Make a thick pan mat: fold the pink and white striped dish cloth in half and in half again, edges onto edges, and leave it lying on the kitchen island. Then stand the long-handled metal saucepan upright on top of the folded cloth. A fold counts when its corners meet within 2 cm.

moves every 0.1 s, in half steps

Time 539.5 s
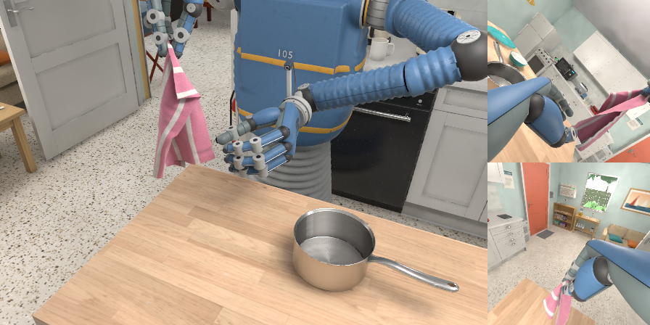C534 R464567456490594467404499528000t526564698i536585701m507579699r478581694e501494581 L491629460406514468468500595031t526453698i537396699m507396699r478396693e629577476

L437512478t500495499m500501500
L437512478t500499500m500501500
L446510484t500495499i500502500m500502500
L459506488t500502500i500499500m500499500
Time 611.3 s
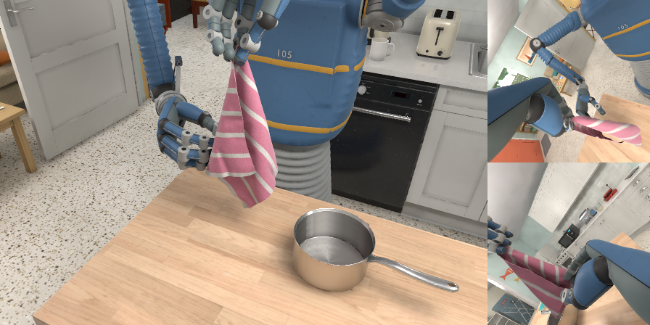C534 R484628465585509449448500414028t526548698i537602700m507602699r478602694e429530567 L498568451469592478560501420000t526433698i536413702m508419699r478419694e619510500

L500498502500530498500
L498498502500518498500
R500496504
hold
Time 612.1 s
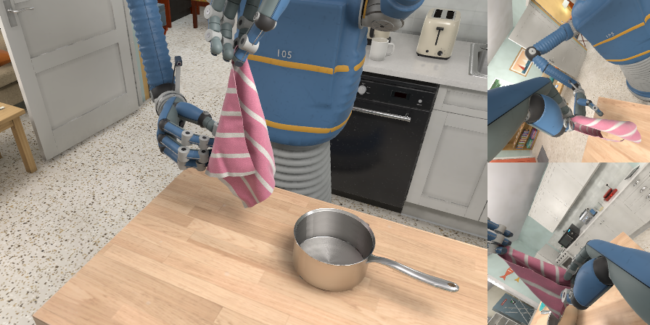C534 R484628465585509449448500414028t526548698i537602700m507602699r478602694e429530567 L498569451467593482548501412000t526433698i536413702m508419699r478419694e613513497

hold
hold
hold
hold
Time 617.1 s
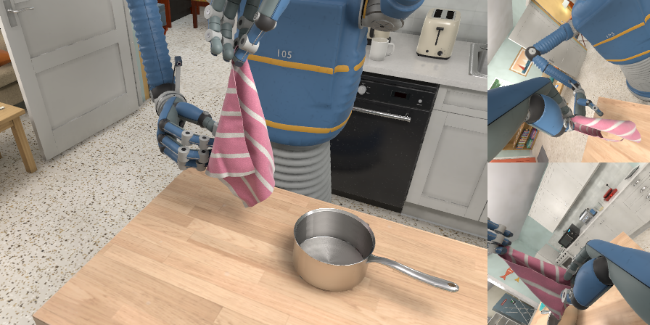C534 R484628465585509449449500414028t526548698i537602700m507602699r478602694e429530567 L498569451467593482548501412000t526433698i536413702m508419699r478419694e613513497

hold
hold
hold
hold
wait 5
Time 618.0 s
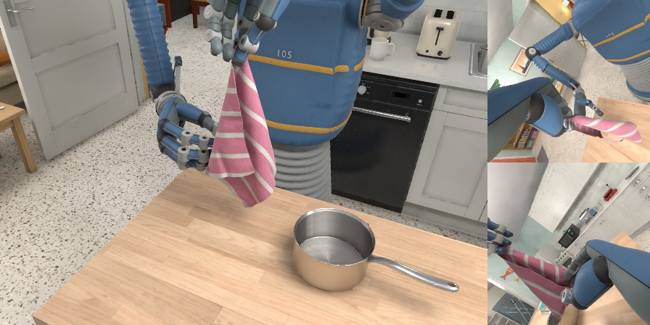C534 R484628465585509449449500414028t526548698i537602700m507602699r478602694e429530567 L498569451467593482548501412000t526433698i536413702m508419699r478419694e613513497

hold
hold
hold
hold
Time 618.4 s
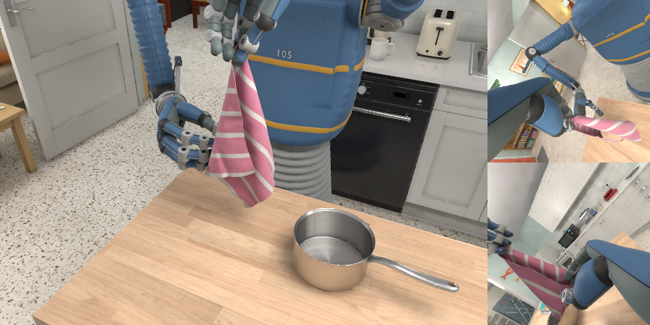C534 R484628465585509449449500414028t526548698i537602700m507602699r478602694e429530567 L498569451467593482548501412000t526433698i536413702m508419699r478419694e613513497

hold
hold
hold
hold
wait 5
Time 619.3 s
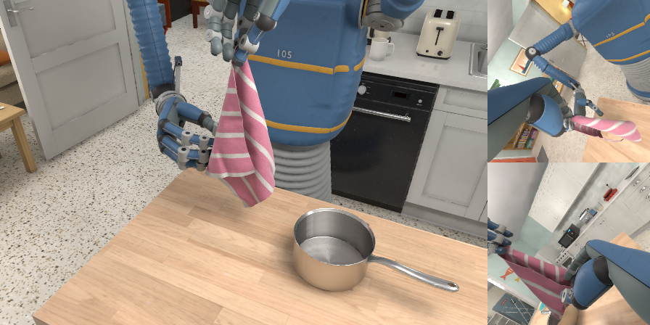C534 R484628465585509449449500414028t526548698i537602700m507602699r478602694e429530567 L498569451467593482548501412000t526433698i536413702m508419699r478419694e613513497

hold
hold
R513494493500498504500
R526494481503496508500
R539492474505492512500
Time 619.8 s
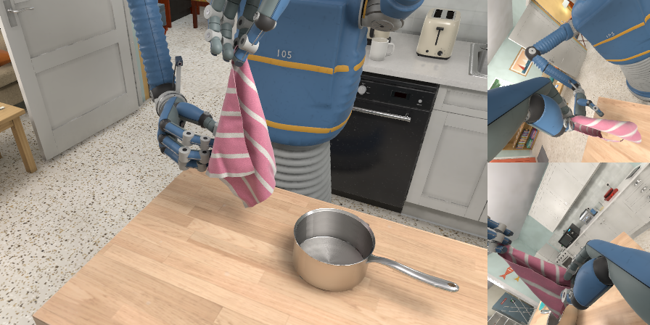C534 R486628464586510449449500414028t526548698i537602700m507602699r478602694e431530567 L498569451467593482548500412000t526433698i536413702m508419699r478419694e613513497

R544492477507492513500
R533494487505494512500e539484488
hold
hold
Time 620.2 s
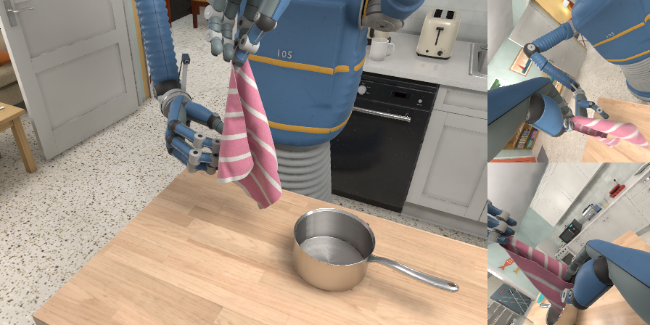C534 R491628460587516453453500412028t526548698i537602700m507602699r478602694e437526565 L498569450467593482548501412000t526433698i536413702m508419699r478419694e613513497

hold
R498496502500500500500
hold
hold
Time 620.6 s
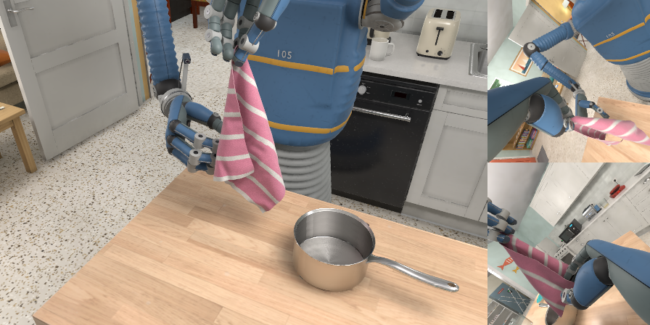C534 R491628460587517453453500412028t526548698i537602700m507602699r478602694e437526565 L498569451467593482548501412000t526433698i536413702m508419699r478419694e613513497

hold
R500496504
hold
R501496506
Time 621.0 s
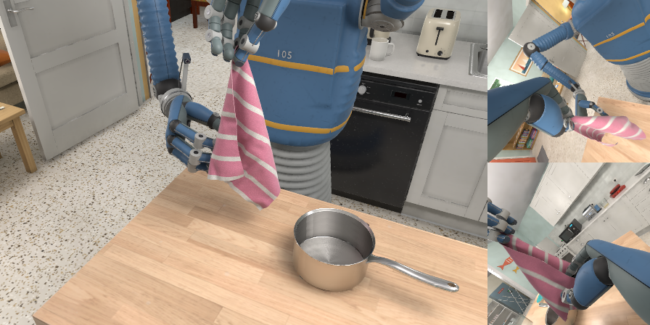C534 R492628460587517453453500412028t526548698i537602700m507602699r478602694e437526565 L498569451467593482548501412000t526433698i536413702m508419699r478419694e613513497

hold
hold
hold
hold
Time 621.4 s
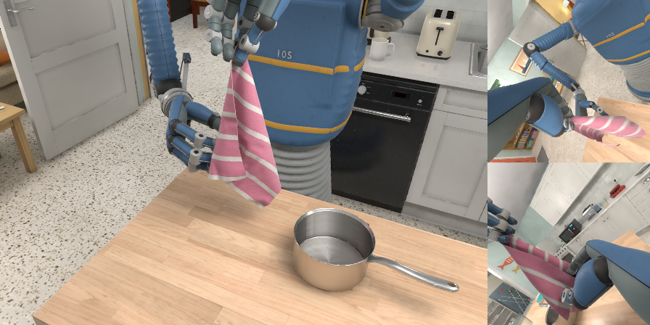C534 R492628460587517453453500412028t526548698i537602700m507602699r478602694e437526565 L498569451467593482548501412000t526433698i536413702m508419699r478419694e613513497

hold
hold
hold
hold
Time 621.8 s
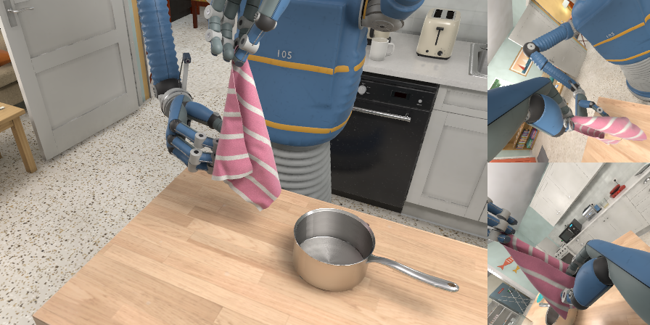C534 R492628460587517453453500412028t526548698i537602700m507602699r478602694e437526565 L498569451467593482548501412000t526433698i536413702m508419699r478419694e613513497

hold
hold
hold
hold
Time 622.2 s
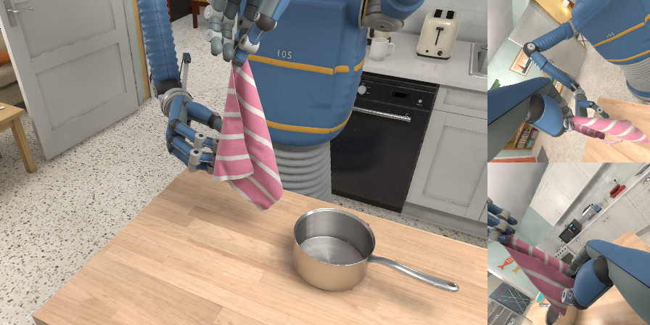C534 R492628460587517453453500412028t526548698i537602700m507602699r478602694e437526565 L498569451467593482548501412000t526433698i536413702m508419699r478419694e613513497

hold
hold
hold
hold
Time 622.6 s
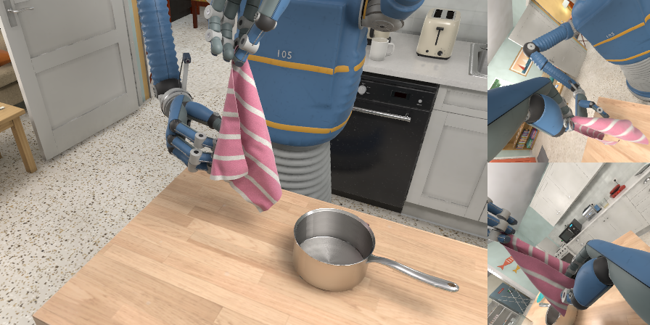C534 R492628460587517453453500412028t526548698i537602700m507602699r478602694e437526565 L498569451467593482548501412000t526433698i536413702m508419699r478419694e613513497

hold
hold
hold
hold
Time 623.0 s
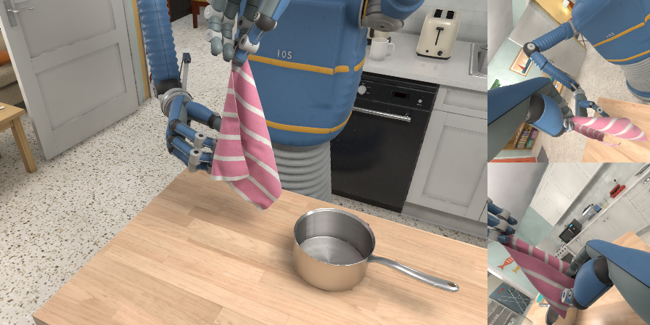C534 R492628460587517453453500412028t526548698i537602700m507602699r478602694e437526565 L498569451467593482548501412000t526433698i536413702m508419699r478419694e613513497

hold
hold
hold
hold
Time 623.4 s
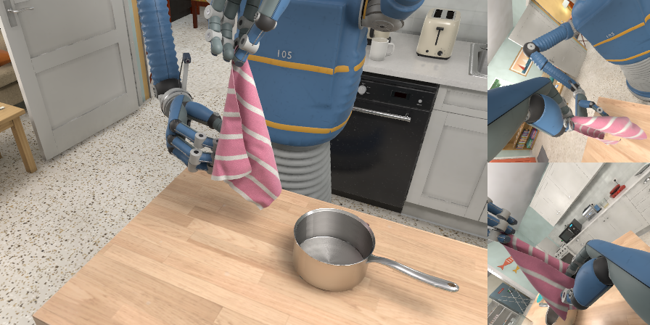C534 R492628460587517453453500412028t526548698i537602700m507602699r478602694e437526565 L498569451467593482548501412000t526433698i536413702m508419699r478419694e613513497

hold
hold
hold
hold
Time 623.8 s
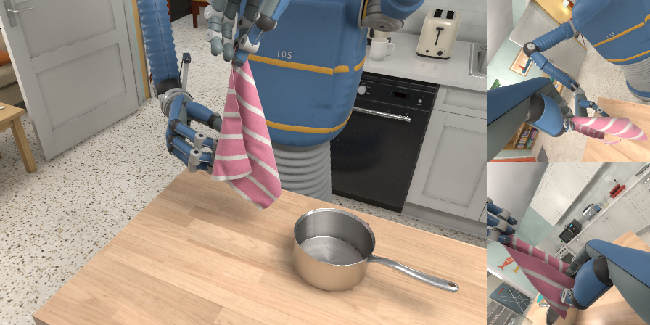C534 R492628460587517453453500412028t526548698i537602700m507602699r478602694e437526565 L498569451467593482548501412000t526433698i536413702m508419699r478419694e613513497

hold
hold
hold
hold
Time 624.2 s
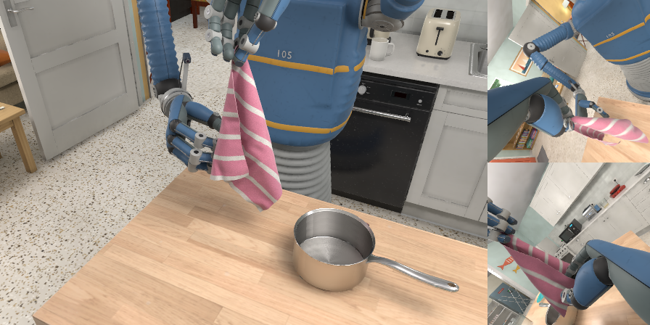C534 R492628460587517453453500412028t526548698i537602700m507602699r478602694e437526565 L498569451467593482548501412000t526433698i536413702m508419699r478419694e613513497

hold
hold
hold
hold
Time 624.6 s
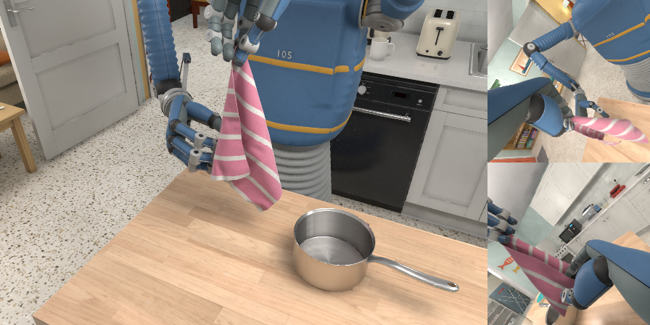C534 R492628460587517453453500412028t526548698i537602700m507602699r478602694e437526565 L498569451467593482548501412000t526433698i536413702m508419699r478419694e613513497

hold
hold
hold
hold
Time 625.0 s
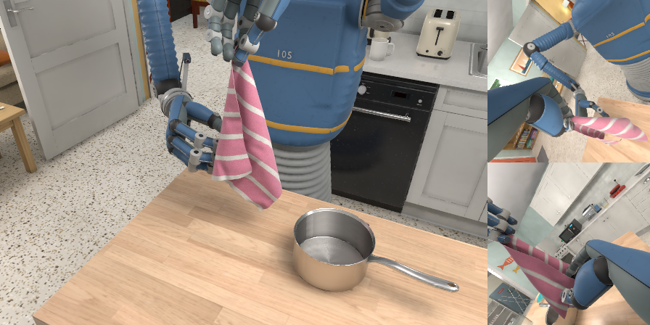C534 R492628460587517453453500412028t526548698i537602700m507602699r478602694e437526565 L498569451467593482548501412000t526433698i536413702m508419699r478419694e613513497

hold
hold
hold
hold
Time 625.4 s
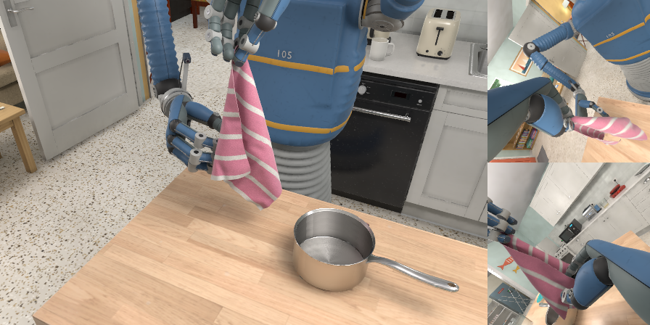C534 R492628460587517453453500412028t526548698i537602700m507602699r478602694e437526565 L498569451467593482548501412000t526433698i536413702m508419699r478419694e613513497

hold
hold
hold
hold
